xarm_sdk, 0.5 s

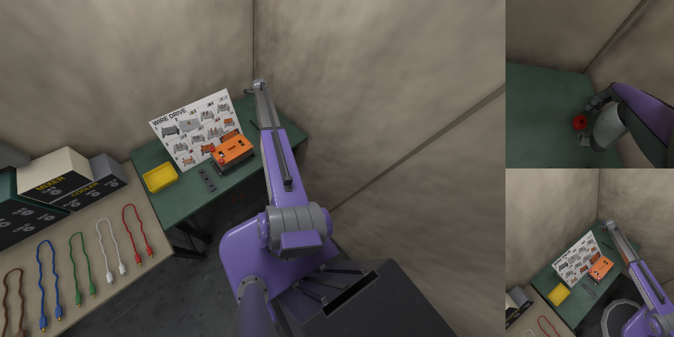R 872 -353 44, 0 0 -100, 81 -59 0, 38, tips 14 21 122, 24 74 123, 7 74 123, -9 31 78, -18 32 70. Base. Camera 16 139 826, 45 -23 -86, -46 -89 0
arm.set_servo_cartesian([872.2, -352.6, 43.8, -179.8, 0.2, 53.9])
arm.set_gripper_position(345)
arm.move_thumb(14.4, 21.1, 121.7)
arm.move_index(23.5, 73.7, 122.8)
arm.move_middle(6.7, 74.1, 123.2)
arm.move_ring(-8.6, 31.3, 78.2)
arm.move_little(-18.4, 32.0, 70.2)
base.move(0.0, 0.0, 0.0)

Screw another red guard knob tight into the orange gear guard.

arm.set_servo_cartesian([873.2, -351.0, 28.7, -180.2, -0.3, 54.4])
arm.set_gripper_position(346)
arm.move_thumb(14.5, 21.1, 121.7)
arm.move_index(23.6, 73.7, 123.2)
arm.move_ring(-8.8, 31.2, 77.1)
arm.move_little(-18.0, 32.5, 69.9)
